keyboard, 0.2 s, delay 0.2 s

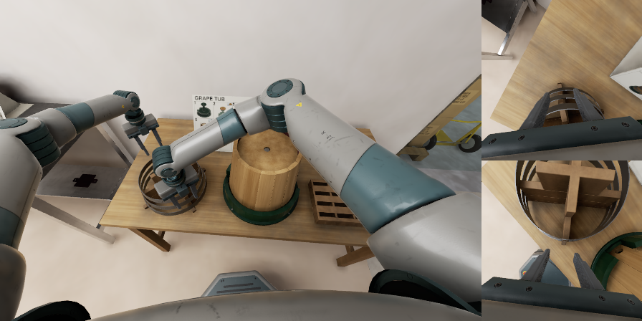R -208 647 312, -3 100 4, 79 0 61, 61. L -415 650 579, 3 100 -4, 79 0 61, 60. Base. Head -5 52. Camera 787, 0 79 62, 100 0 0

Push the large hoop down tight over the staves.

R> f36 L> a1 f36
